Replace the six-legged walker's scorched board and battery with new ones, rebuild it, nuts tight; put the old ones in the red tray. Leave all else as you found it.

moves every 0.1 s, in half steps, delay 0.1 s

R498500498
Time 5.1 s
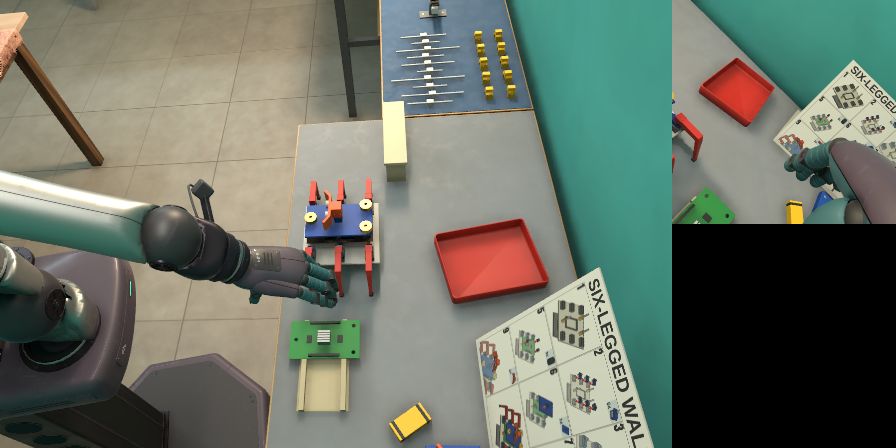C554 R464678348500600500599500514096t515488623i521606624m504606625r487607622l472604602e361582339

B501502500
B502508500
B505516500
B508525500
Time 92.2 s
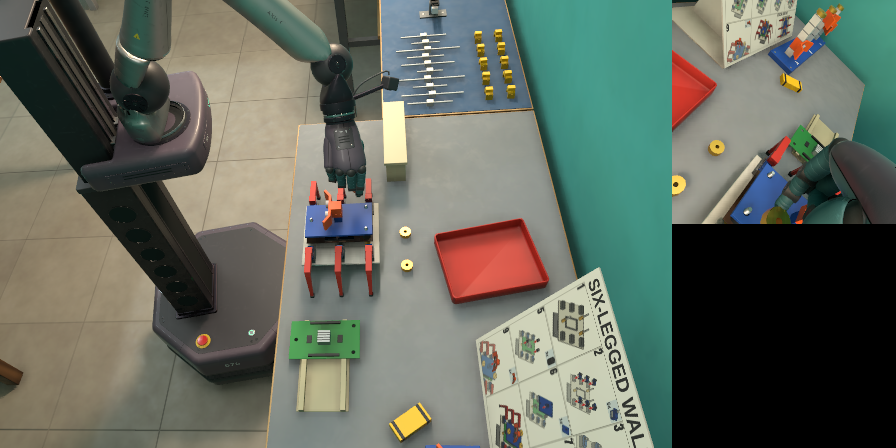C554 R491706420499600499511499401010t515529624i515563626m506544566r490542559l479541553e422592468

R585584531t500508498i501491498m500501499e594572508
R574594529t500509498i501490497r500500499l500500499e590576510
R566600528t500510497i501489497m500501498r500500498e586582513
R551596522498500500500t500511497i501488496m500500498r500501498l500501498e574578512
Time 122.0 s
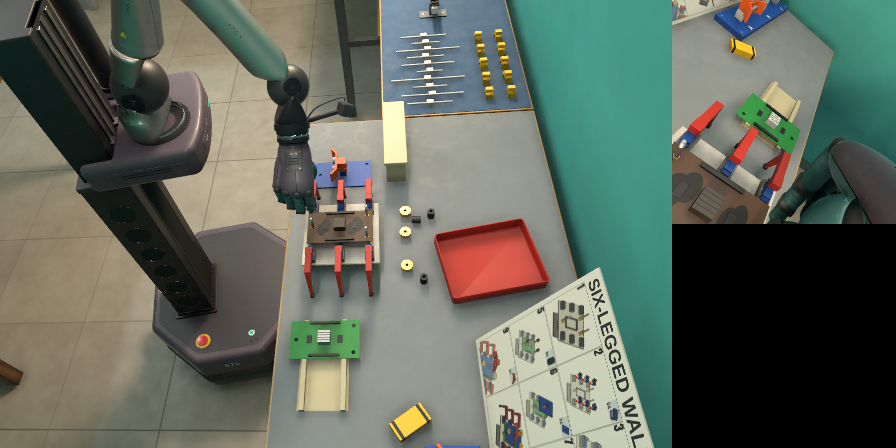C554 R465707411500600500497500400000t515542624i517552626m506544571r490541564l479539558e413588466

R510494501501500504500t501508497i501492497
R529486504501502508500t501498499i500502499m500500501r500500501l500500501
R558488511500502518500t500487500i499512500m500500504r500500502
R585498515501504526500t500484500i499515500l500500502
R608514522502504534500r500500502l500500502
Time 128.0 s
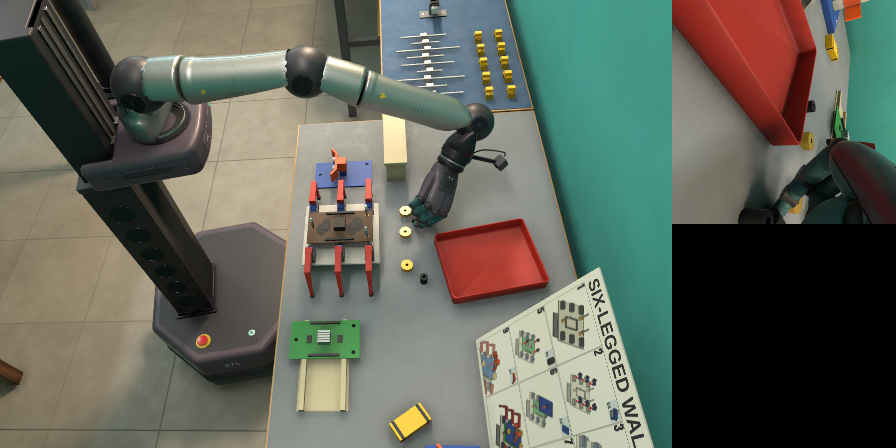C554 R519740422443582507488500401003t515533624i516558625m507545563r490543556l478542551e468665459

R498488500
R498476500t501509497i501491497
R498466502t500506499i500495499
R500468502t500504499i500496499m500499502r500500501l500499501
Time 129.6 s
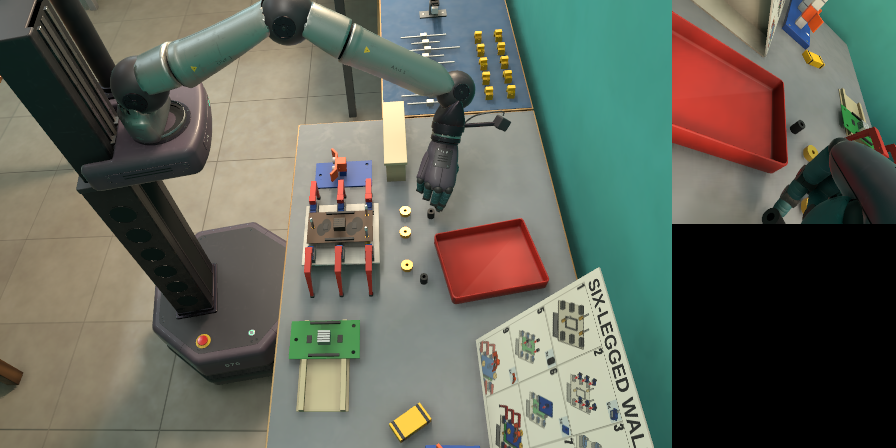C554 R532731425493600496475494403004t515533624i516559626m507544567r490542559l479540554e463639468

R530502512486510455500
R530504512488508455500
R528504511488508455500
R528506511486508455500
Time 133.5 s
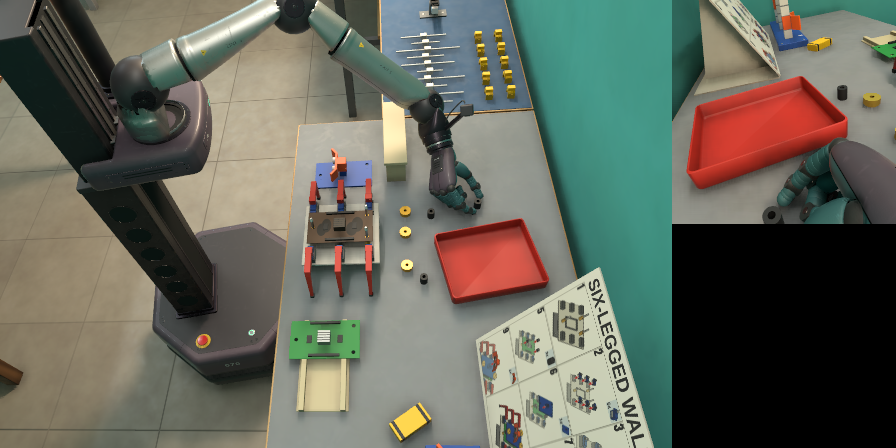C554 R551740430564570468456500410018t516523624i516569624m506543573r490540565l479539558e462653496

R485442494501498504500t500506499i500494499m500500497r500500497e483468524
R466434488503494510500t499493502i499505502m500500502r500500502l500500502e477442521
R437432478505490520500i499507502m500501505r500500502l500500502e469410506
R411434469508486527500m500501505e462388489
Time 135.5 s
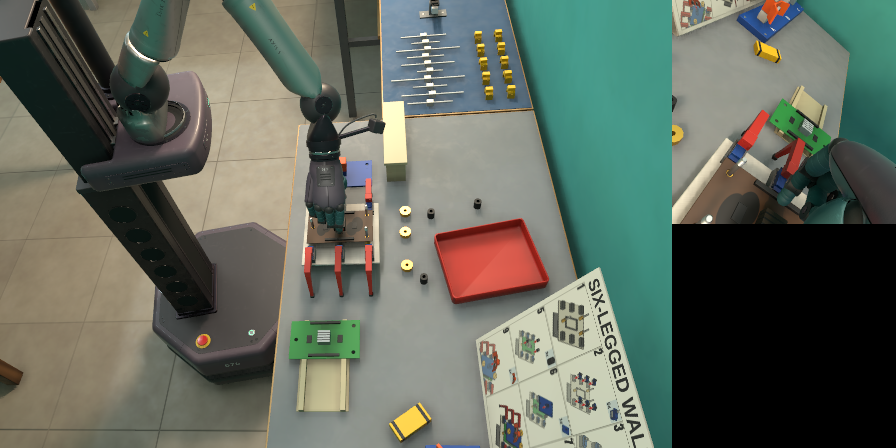C554 R478719409500600500497500400018t515524624i515570626m506543574r490540566l478539559e433599474

hold
hold
Rt500505500i500495500
hold
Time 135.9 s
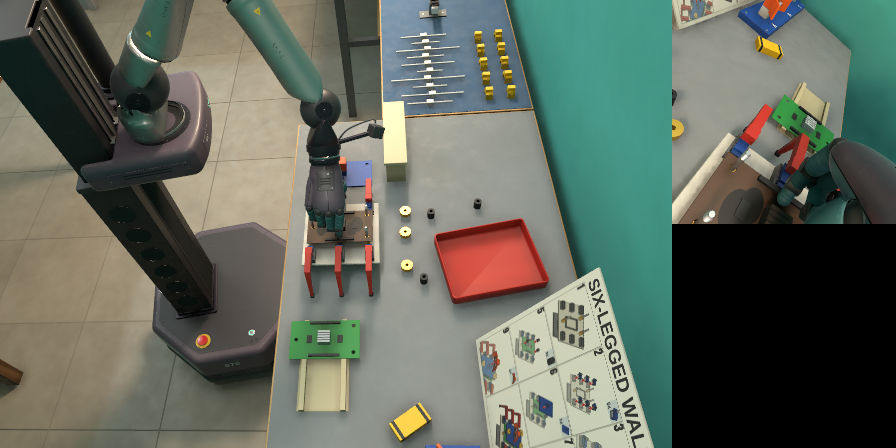C554 R478721409500600500497500400018t515524624i515570626m506543574r490540566l478539559e434601474

Ri500495500
Rt500501500i500494500
Rt500499500i500495500
Ri500494500
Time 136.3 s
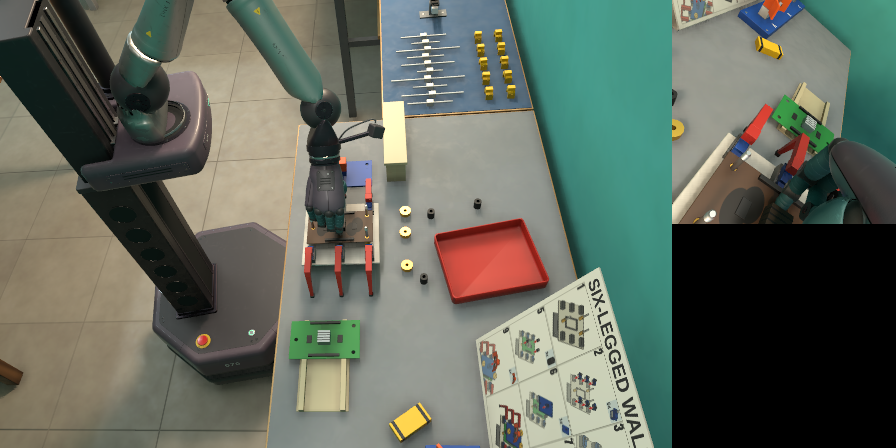C554 R478721409500600500497500400012t515527624i515565626m506543574r490540566l478539559e434601474

Rt500505499i500496499
Rt501511497i501493497m500500497r500500497l501501498
Rt502516496i502490496
Rm500500497r500500497l501501497
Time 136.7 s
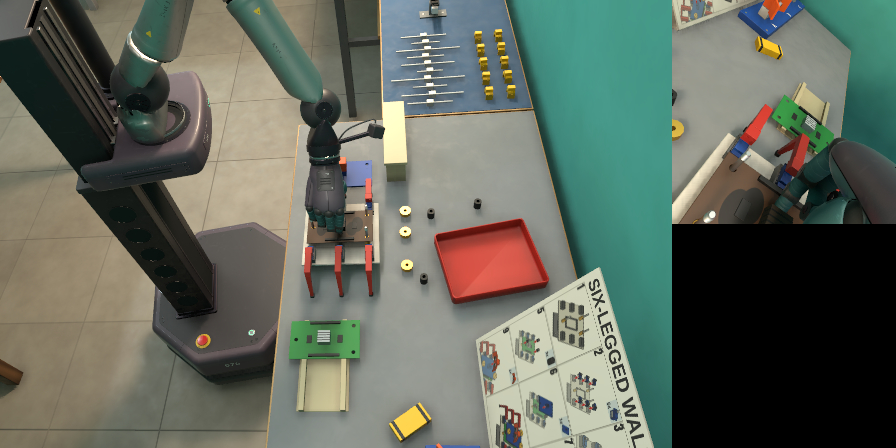C554 R478721409500600500497500400010t515528624i515562625m506544573r490540565l479539558e434601474

Rt501513497i502488496m500500497r500500497
Rm500500497r500500497l500500498
Rm500500497r500500497l500500498
hold
Rm500500497r500500497l500501498
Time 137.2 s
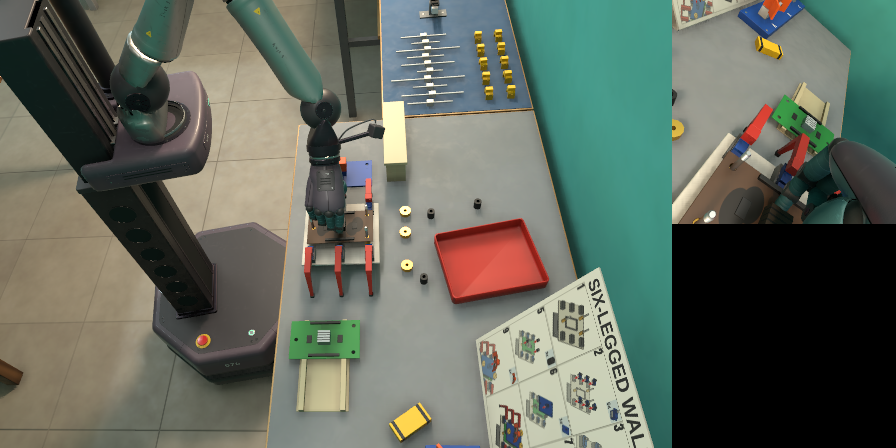C554 R478721409500600500497500400010t515528624i516562625m506544568r490540560l479540555e434601474

R498490500
R498480500
R498472502m500500497r500501498l500501498
R498468502
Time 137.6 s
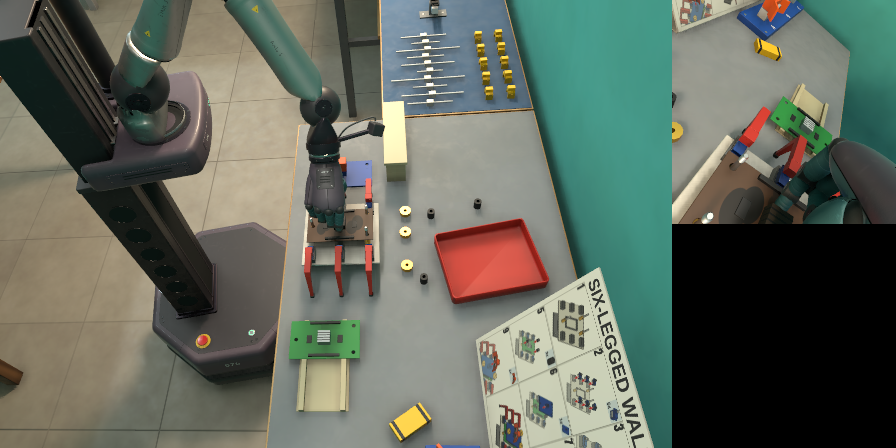C554 R478719409500600500497500400010t515528624i516562625m507544566r490540558l478541553e433600474

R500468502
R500468500m500501498r499501499l500500499
R498464498
R498458498
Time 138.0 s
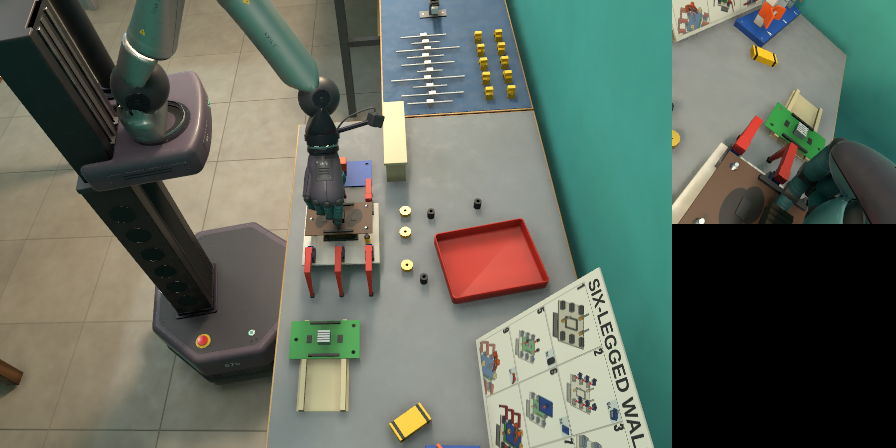C554 R478713409500600500497500400010t515528624i516562625m507544563r490541556l478542551e429597474

R500464500r500502499
R506472499
R522478497
R543480492502498502500
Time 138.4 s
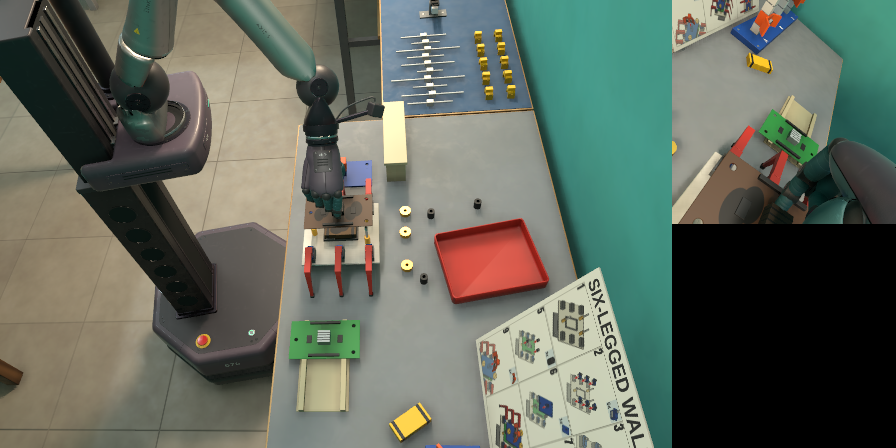C554 R479708409500600500497500400010t515528624i516562625m507545562r490543556l478542551e424594473

R573492488500494502500
R599506485500492500500
R619518482500490500500
R629522481500490498500e578562468
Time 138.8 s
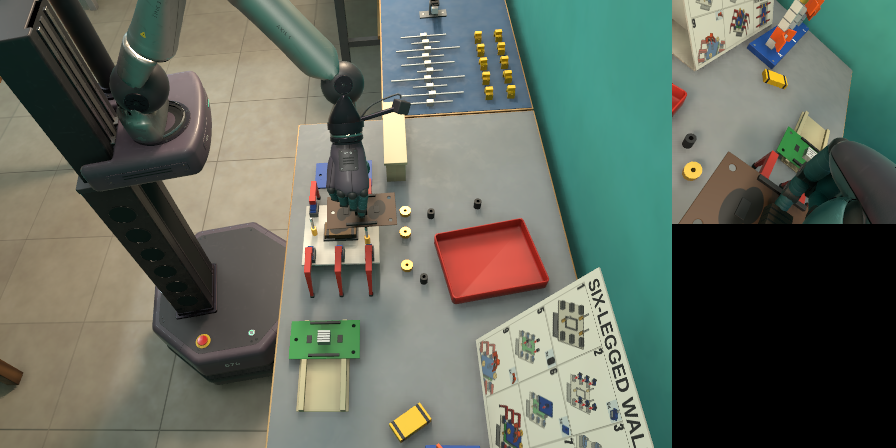C554 R493706407499600500500500400010t515528624i516562625m507545562r490543556l478542551e430597471

R631528481500490498500
R627532481500492498500
R625536484500492498500
R625538484500490498500
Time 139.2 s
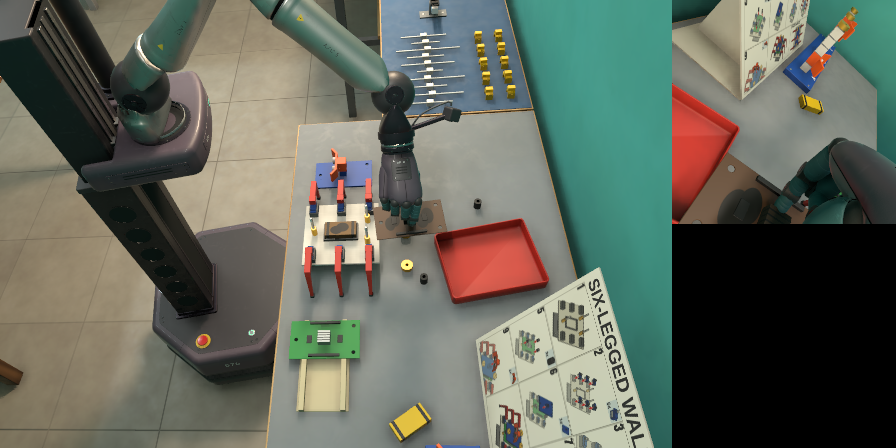C554 R516712404499600500506500400010t515528624i516562625m507545562r490543556l478542551e444609465

R625540488500490498500
R626544490500490498500
R620548492500492498500
R608552494500492498500
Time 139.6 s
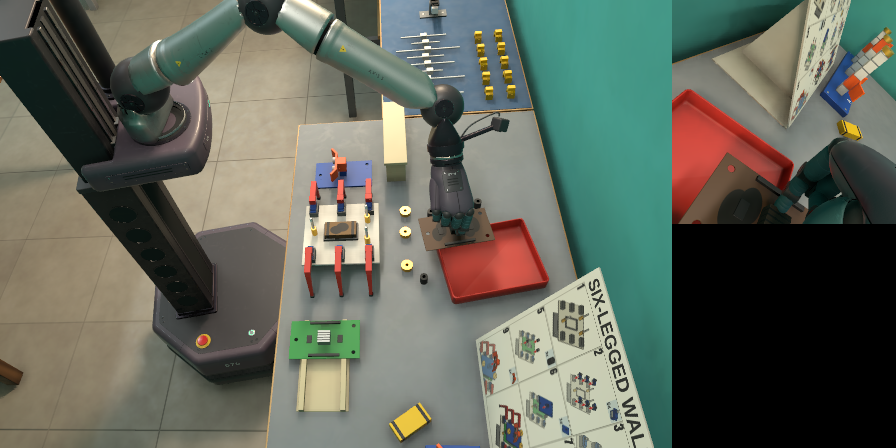C554 R539719401499600500512500401010t515528624i516562625m507545562r490543556l478542551e457627459

R580550494
R552544495500496498500
R526528497
hold
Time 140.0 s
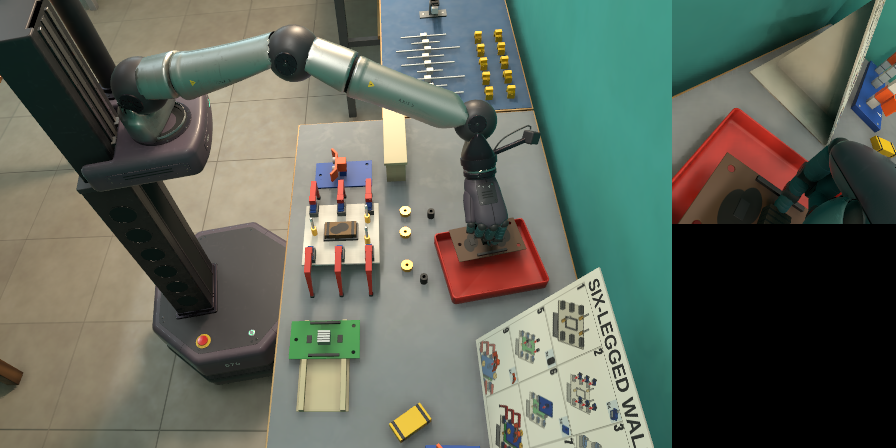C554 R553728400499600500515500401010t515528624i516562625m507545562r490543556l478542551e464649453

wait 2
R498498500
hold
R498502500
R500516500498502500500
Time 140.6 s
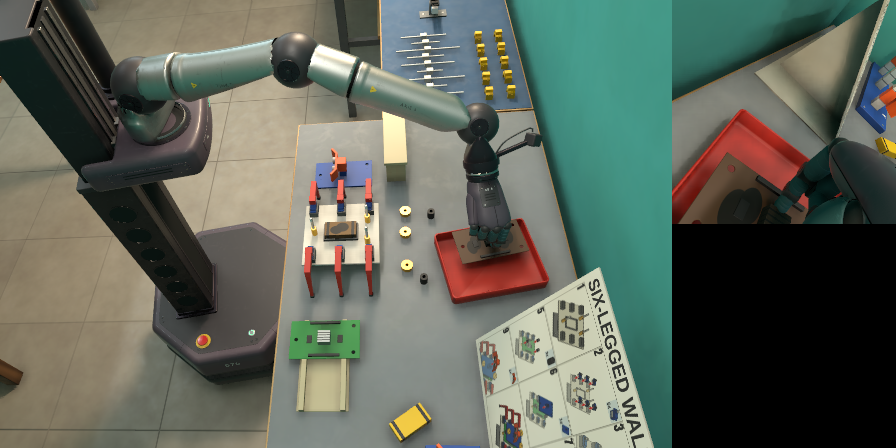C554 R554729400500600500515500401010t515528624i516562625m507545562r490543556l478542551e465652453

R502534500494502501500
R502542500
R500540500496502501500
R498524500
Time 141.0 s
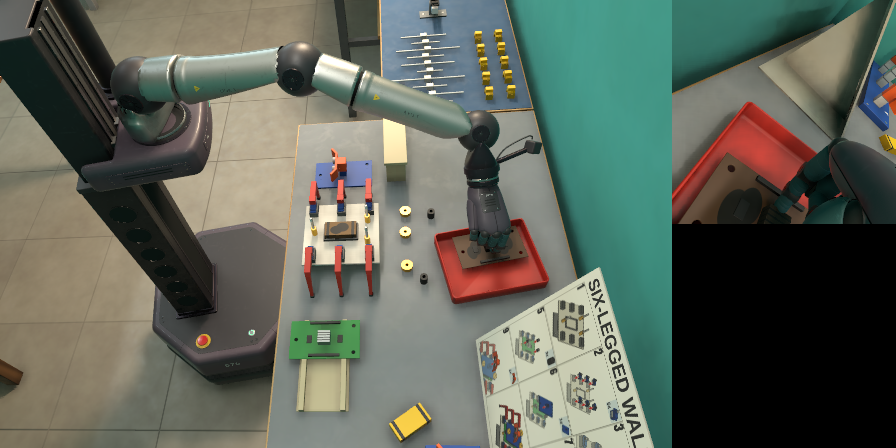C554 R554734400499600498514498401010t515528624i516562625m507545562r490543556l478542551e466657453

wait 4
Rt501510498i501492498
Rt500503499i500497499
Rt500499500i500501500
Rt500497500i500503500
Rt500495500i500505500
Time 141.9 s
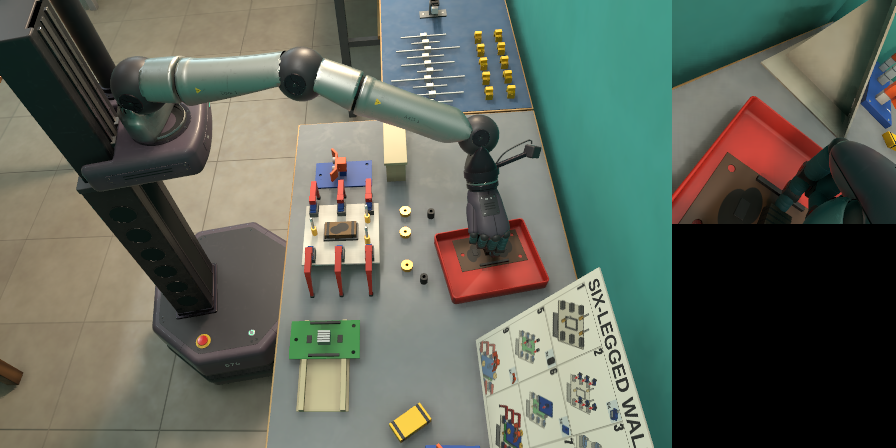C554 R554737400499600497513497401012t515527624i515564625m507545562r490543556l478542551e466660453

Rt500492500i500509500m500499505r500498504l501498504
R498498500t500495500i500507500m500499506l500499503
Rt500498500m500500506r500498507l501498506
R498494500m500500506
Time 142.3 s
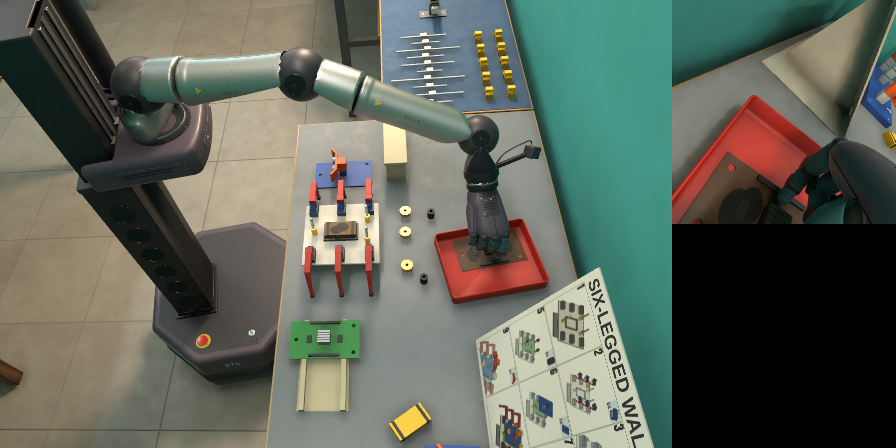C554 R554737400499600497513497401022t515521624i516572625m507544566r490542559l478540554e466661453

R498476500m500500506r500500502l500500503
R496454501r500500502l500500502
R480438501r500500502l500500502
R458432503502502500500r500499503
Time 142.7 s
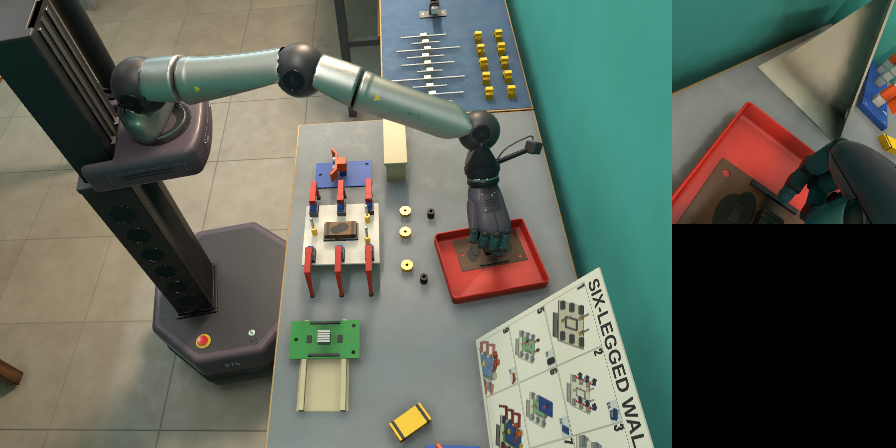C554 R554733400499600497513497401022t515521624i516573625m507544573r490541563l478540558e466658453

R427434510502504500500r500500502
R401440515502506500500r500500501e456360536
R379448518502508500500e444362538
R369452519502508500500e436374539
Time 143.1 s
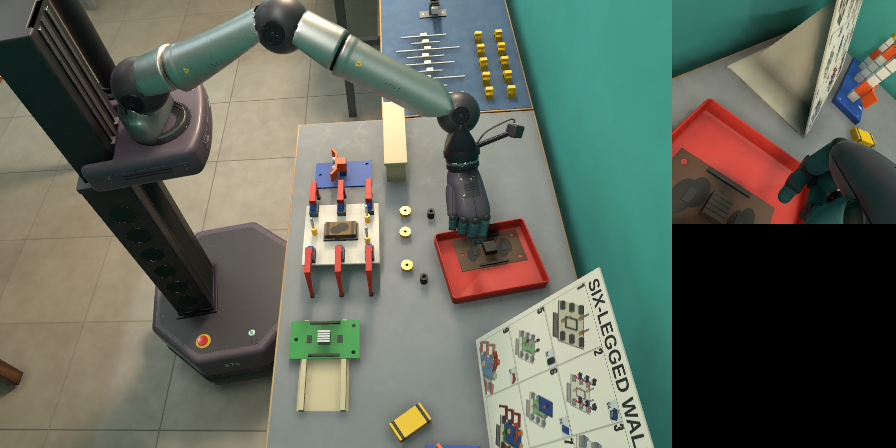C554 R542722402500600498511498401022t515521624i516573625m507544574r490541566l478539559e461637458

R365458518502510502500e432388539
R363462516500510502500e430402535
R361470516500510502500
R359476516502508502500
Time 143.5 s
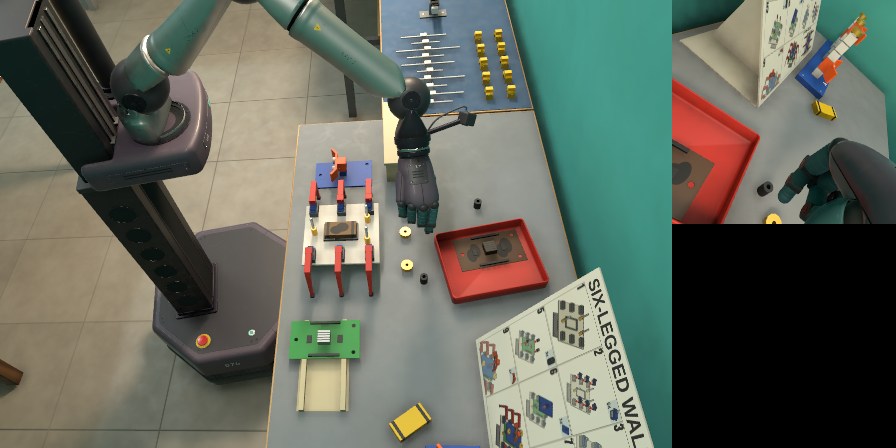C554 R518714405500600498505498400022t515521624i516573625m507544574r490541566l478539559e449615465

R361480518502508500500
R363488518502508500500
R369500515502508502500
R379514512502508502500
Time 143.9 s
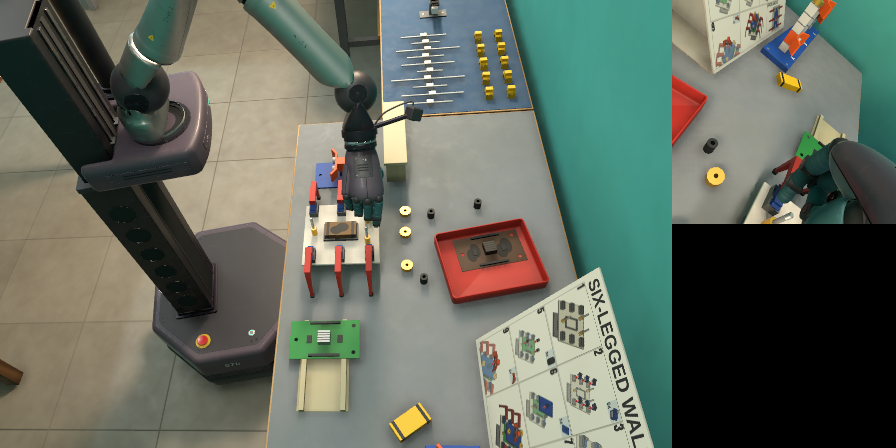C554 R494711408501600499501499400022t515521624i516573625m507544574r490541566l478539559e436602471

R406530508
R438540506500504500500
R468532502
R486516500500502502500
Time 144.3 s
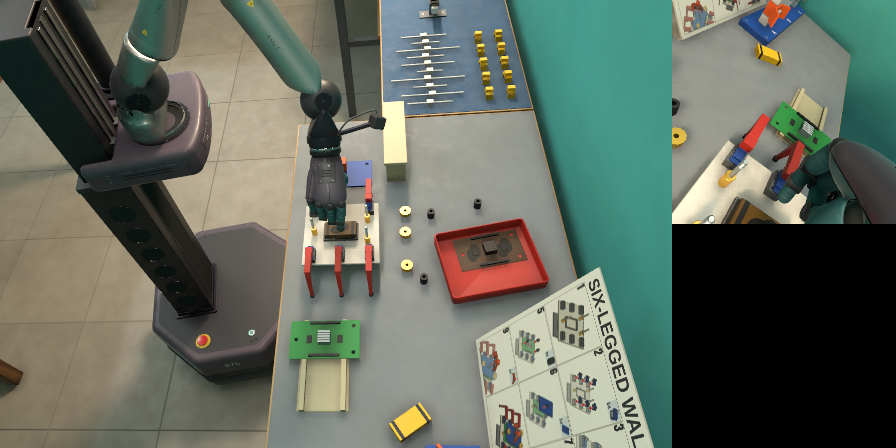C554 R479717410501600500497500400022t515521624i516573625m507544574r490541566l478539559e431598475

hold
hold
hold
R500516498t500497500i499503500
R501534496
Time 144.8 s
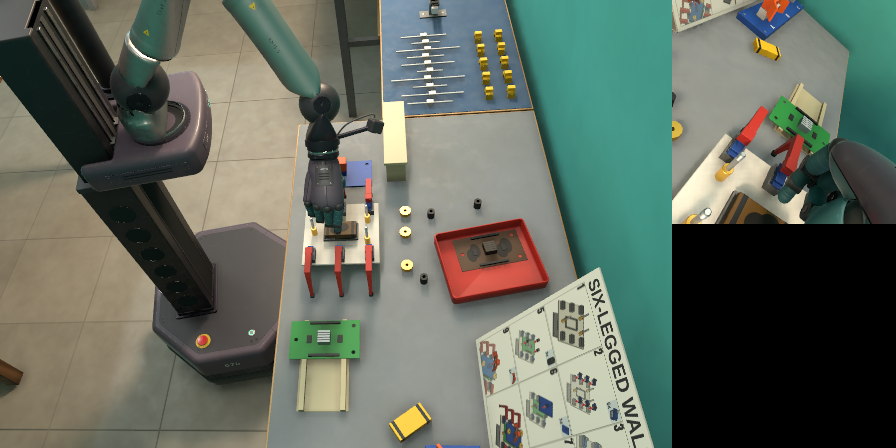C554 R478718410500600500497500400022t515521624i516573625m507544574r490541566l478539559e432599475

R503548494e538530499
R503546494500500498500i500501500e538530499
R501532496
hold
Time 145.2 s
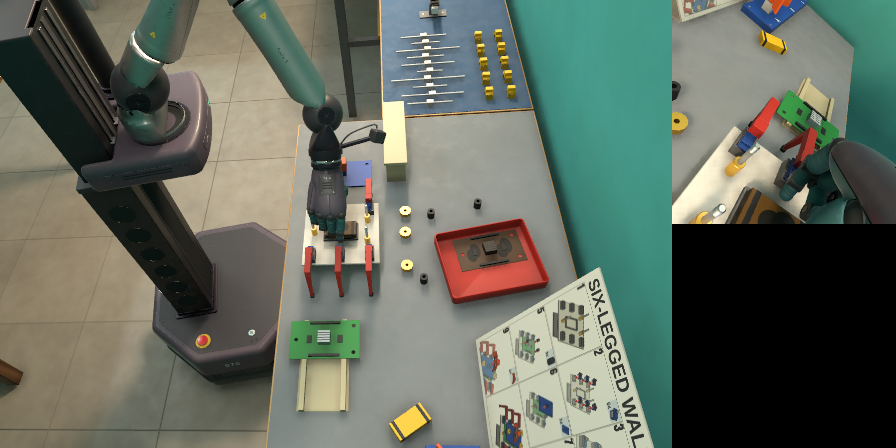C554 R478725409500600500497500400026t515518624i515575625m507544574r490541566l478539559e438604475

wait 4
Ri500501500
hold
Rt500505500i500496500
hold
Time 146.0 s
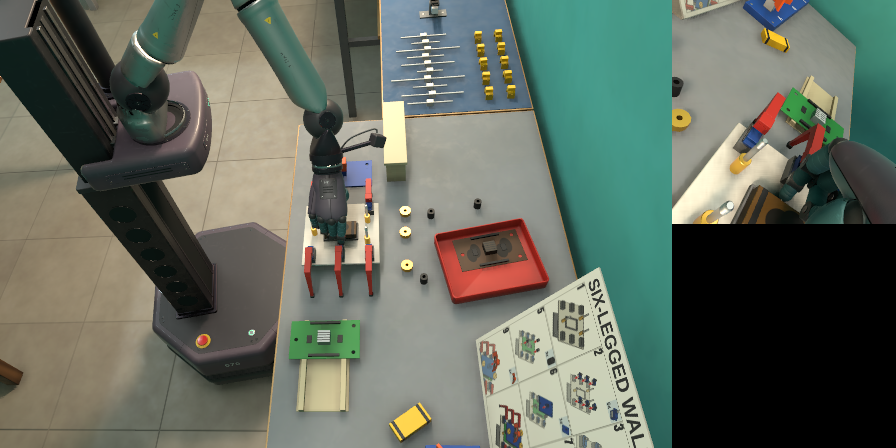C554 R479727409500600500497500400026t515518624i515575625m507544574r490541566l478539559e439605475

Rt500500501i500495500
Rt500499500i500495500
Ri500498500
R498500500t500506499i500497499
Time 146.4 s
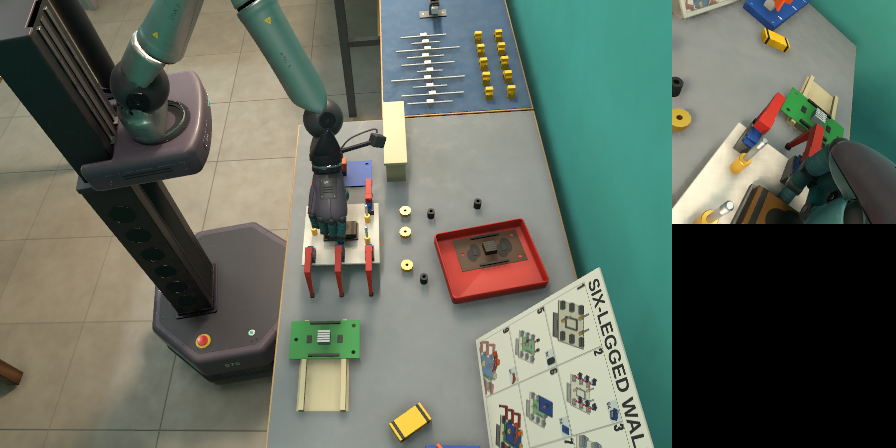C554 R479727409500600500497500400024t515519625i515571625m507544574r490541566l478539559e439605475

Rt501512498i501493498m500500498r500500498l501500498
Rt501514498i501490498m500500497r500500497
Rt501508499i501494499m500500497l501500497
R498498498m500500497r500500497
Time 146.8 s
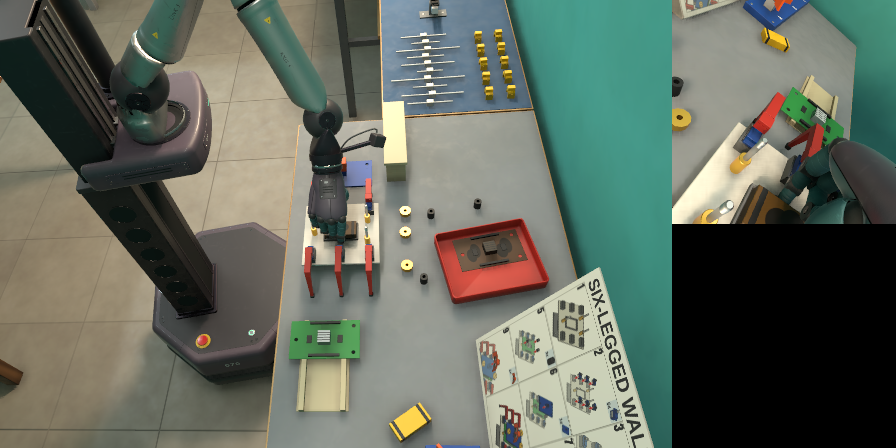C554 R479727409500600500497500400021t515521624i515570625m507544571r490540564l479539558e439605475

R498496498m500500497r500500497l500500498
R498494498m500500497l500501498
R498488498
R498472500t500508499i500494499r500501499l500501499
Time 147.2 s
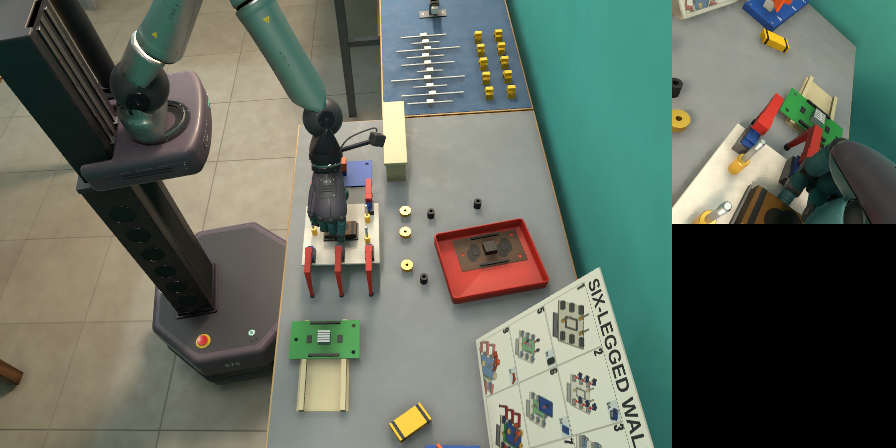C554 R478726409500600500497500400019t515523624i516568625m507544568r490540561l479540555e439604475

R500452500t500509499i500493499m500500498r500501498l500501499
R506432497t500510498i501491498l500501498
R519424491t501511498i502488498m500500497r500501498
R552426479500496500500i502488497r500501498l500500498
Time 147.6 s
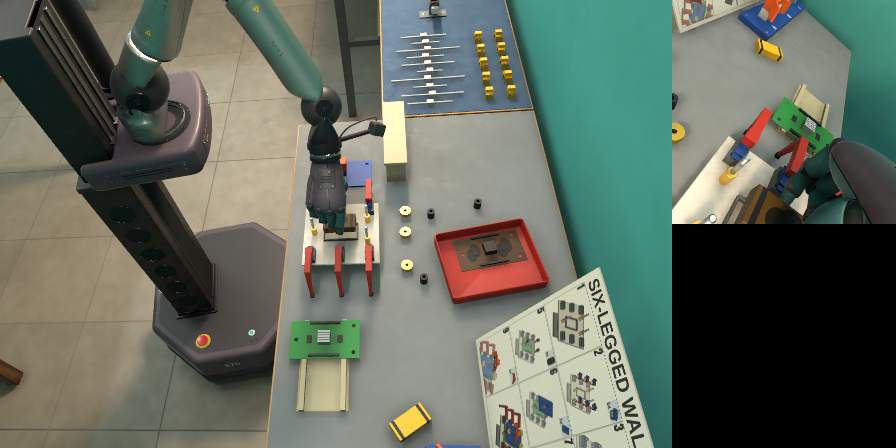C554 R479719409501600500497500400017t515524624i515569625m507544566r490541559l478541554e433600474

R582440467500492500500m500501498
R607466458500492500500
R619492452500490500500m500501499r499501498l500501499
R623512452500490500500e570560448
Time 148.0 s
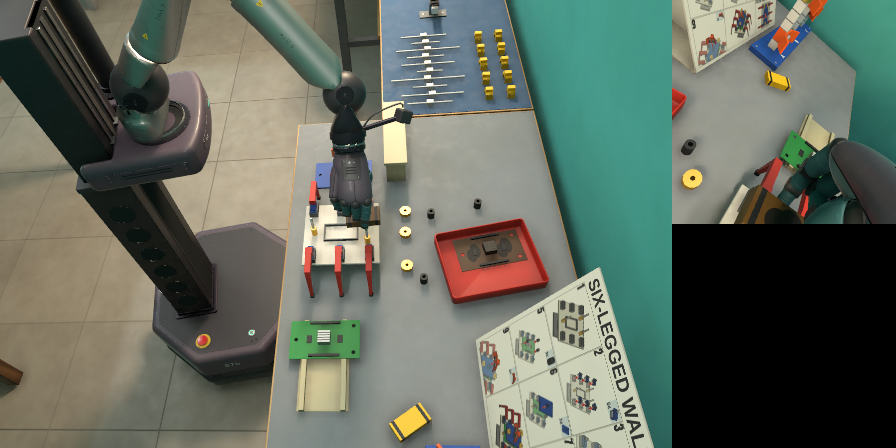C554 R494708403500600500501500400018t515524624i515568625m507545564r490542557l478541552e433599469

R625524451500490500500
R623532452500490498500
R621538454500490498500
R615544457500490498500
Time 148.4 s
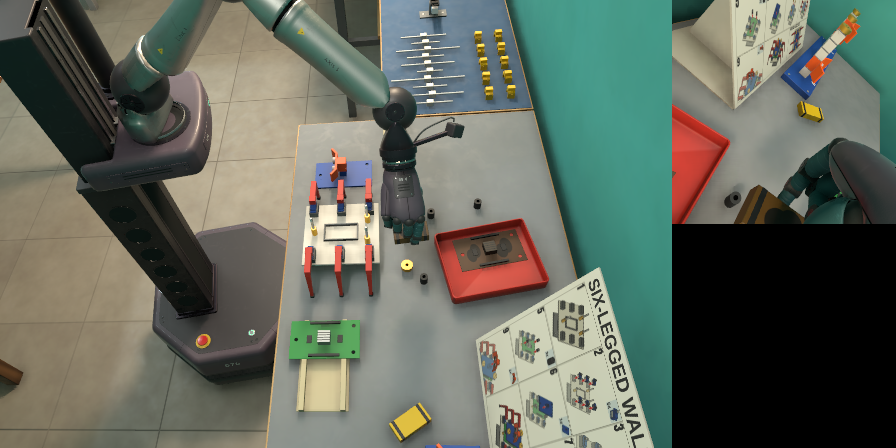C554 R517713394500600500507500400018t515524624i515568625m507545563r490543556l478542551e446611460

R612550459500492498500
R604556462500492498500
R592558466500492498500
R571554475
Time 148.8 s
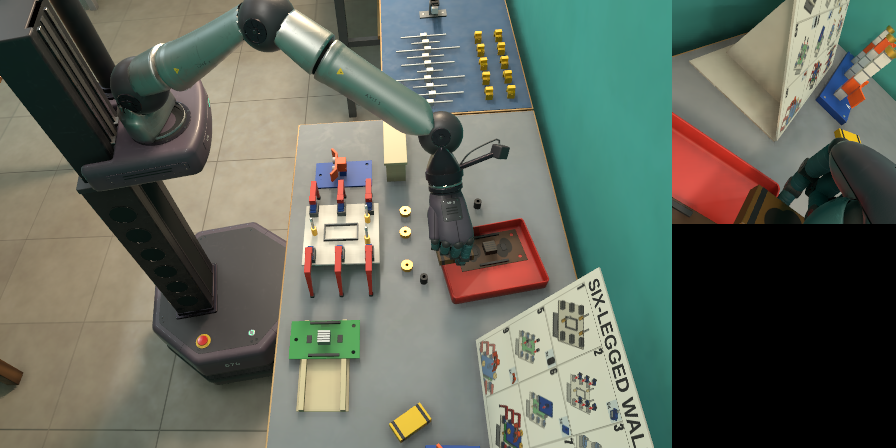C554 R536722387499600500512500401018t515524624i515568625m507545563r490543556l478542551e457630451

R548546484500496498500
R523528493
hold
R500500500
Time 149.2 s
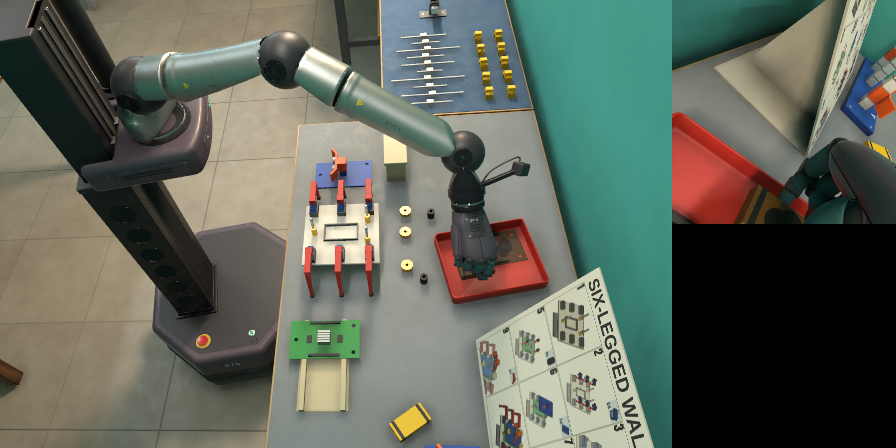C554 R545730384500600501514501401018t515524624i515568625m507545563r490543556l478542551e462646445

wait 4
R498496502
hold
hold
hold
R498516500499500504500
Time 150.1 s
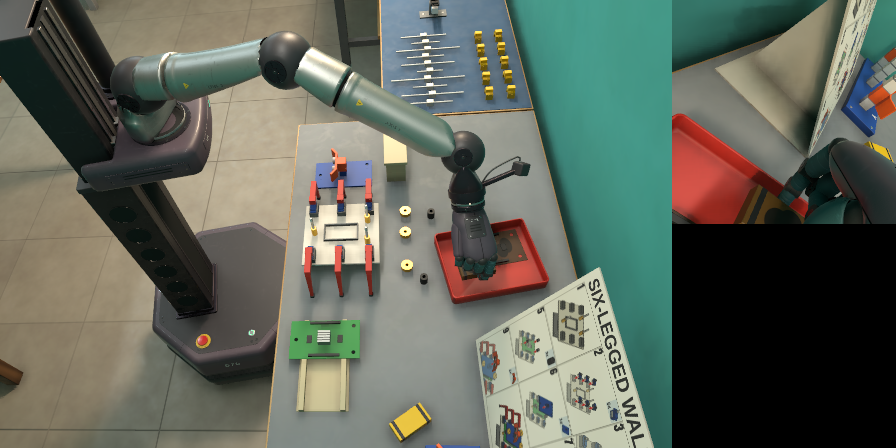C554 R545730384500600500514500401018t515524624i515568625m507545563r490543556l478542551e462646445

R498534498499500510500
R498546498
R500542498
R498526500
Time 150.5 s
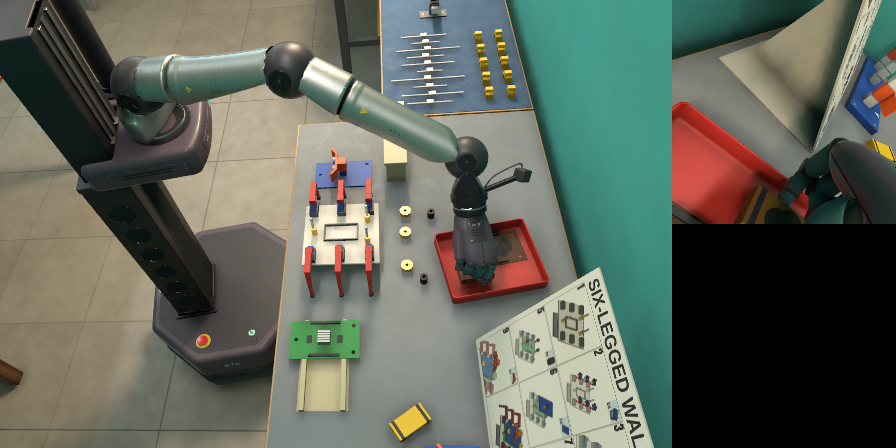C554 R545734384496600500514501401018t515524624i515568625m507545563r490543556l478542551e463652444

hold
hold
hold
hold
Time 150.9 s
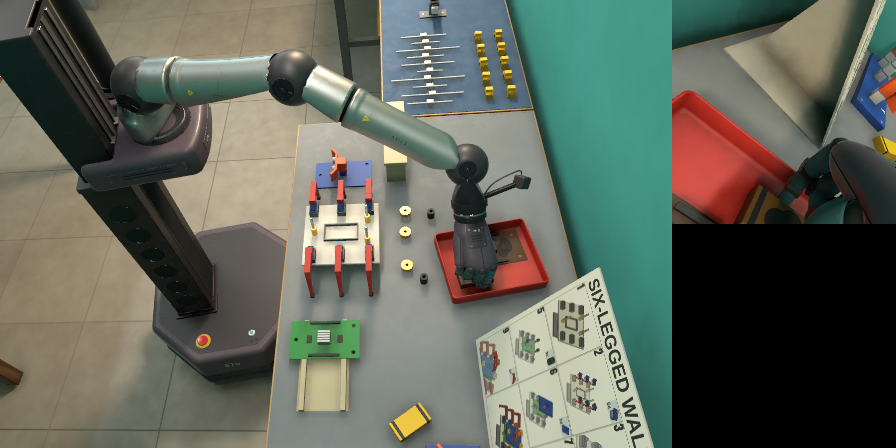C554 R545738384496600500514501401018t515523624i515568625m507545563r490543556l478542551e464655444

R498500500t500509498i501492498
Rt500503500i500497500
Rt500499500i500501500
Rt500497500i500503500
Rt500495500i500505500
Rt500493500i500509500m500499505r500498504l501498503
Ri500506500m500500506r500499504l501497504
Rm500500506r500498507l500499504
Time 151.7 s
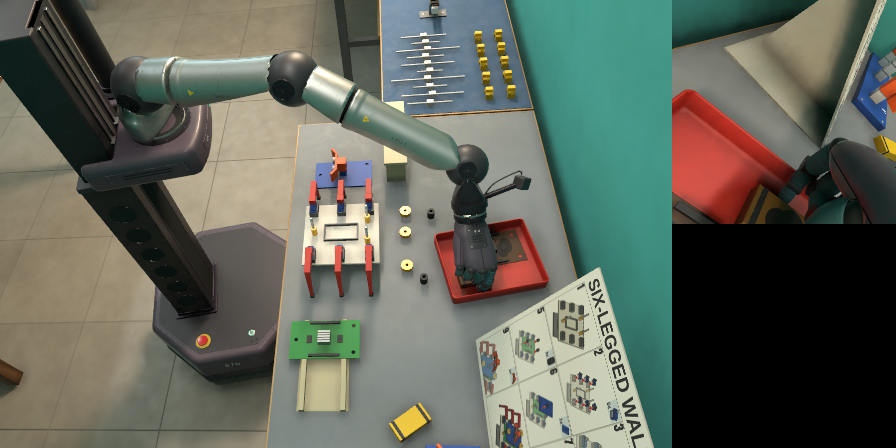C554 R545738384495600500514501401026t515518625i515573625m507545564r490542556l478542551e464655444

Rt500500499i500502500m499500506l500499502
Rt500501500r500500504l500500502
R498494500m500499504r500500502
R498476500i500502500r500500502l501500502
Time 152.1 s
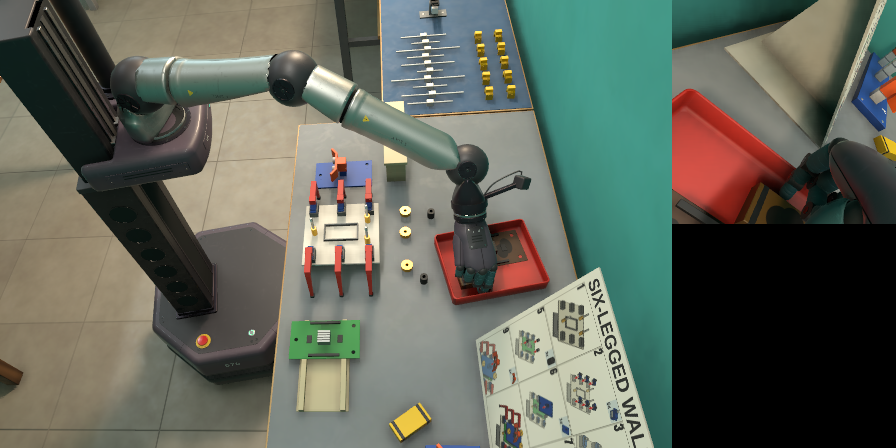C554 R545738384495600500514501401030t515516624i515577625m506544572r490540563l478540556e464655444

R496456497r500500502
R488442483500498500500r500500502l501500502
R475442467500494500500i500499501
R460450439500488500500l500500502
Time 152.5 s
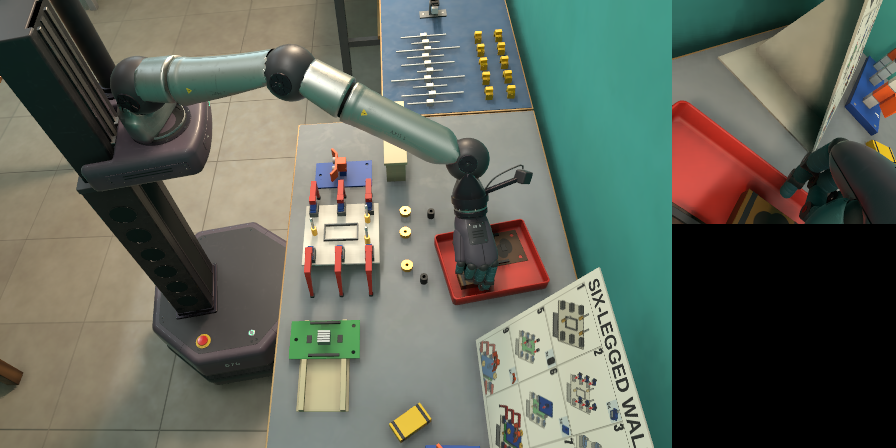C554 R545732383496600500514501401030t515516625i515578625m507544574r490541566l479540558e463651444

R446460414500484498500i500499500
R438472395500482498500
R435478387502480498500
R435484386502480498500
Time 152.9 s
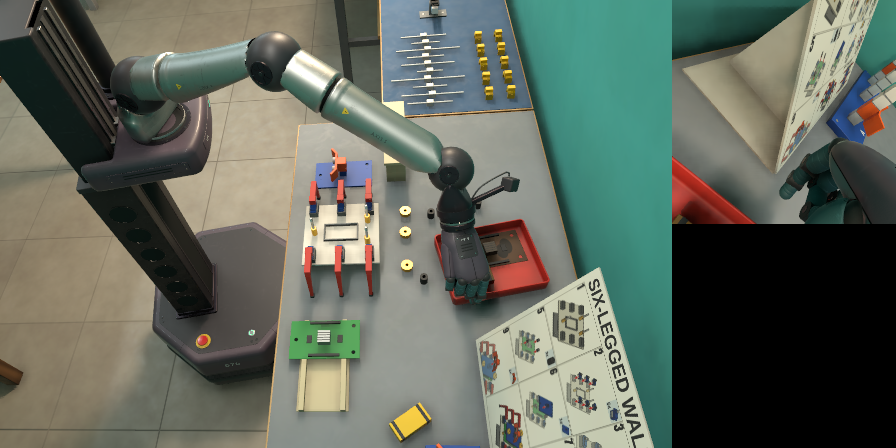C554 R538725372496600500521501402029t515516625i515577626m507544574r490541566l478539560e458641438

R432486384499480496500e447478416
R428494382499478496500e442488413
R426496379499478496500
R426504379499480496500
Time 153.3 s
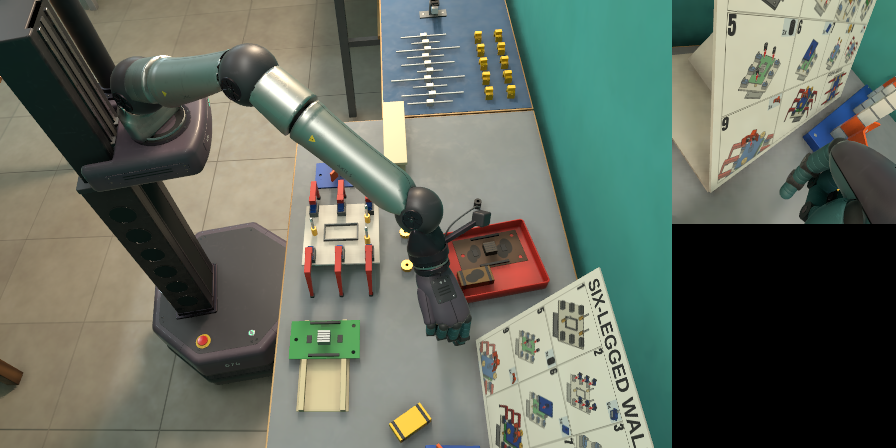C554 R525723348497600500535501406029t515516625i515577625m507544574r490541566l478539560e449636423

R430510380499480496500
R435518387500480498500
R440524397500482498500
R453530419500486498500
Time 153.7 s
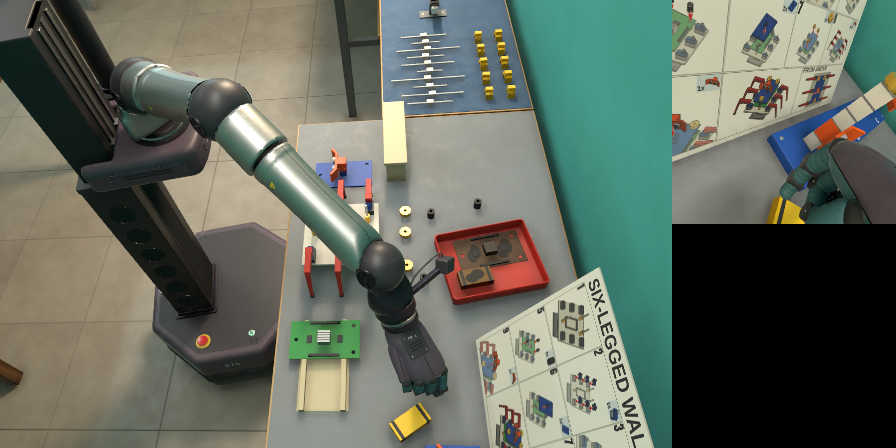C554 R514724329499600500546500411029t515516625i515577625m507544574r490541566l478539560e438641408

R464532442500490498500
R480524468
R490510487500498498500
hold
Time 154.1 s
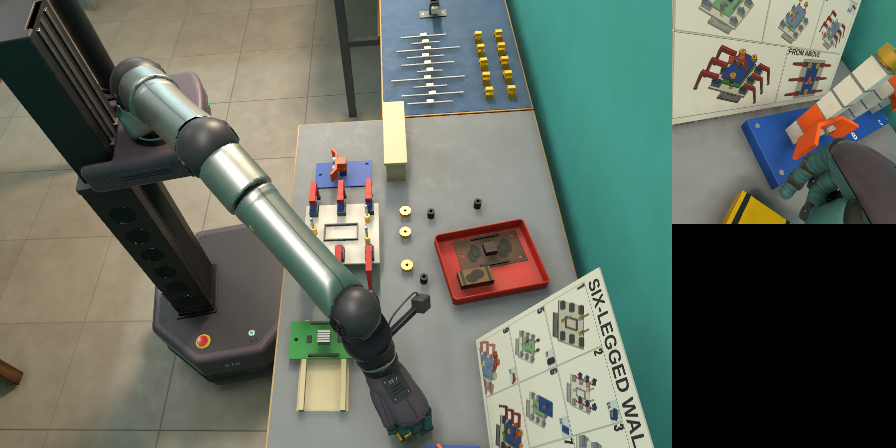C554 R506730315499600500553500415029t515516625i515577625m507544574r490541566l478539560e432650399

hold
hold
R500514500
R502530500
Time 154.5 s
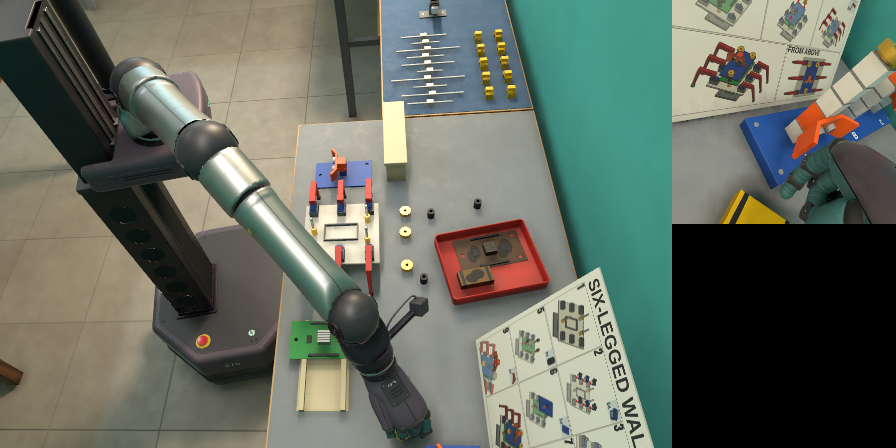C554 R506731315500600500553500415029t515516625i515577625m507544574r490541566l478539560e432651399

R502542502
R500540502
R498524502
R498512502
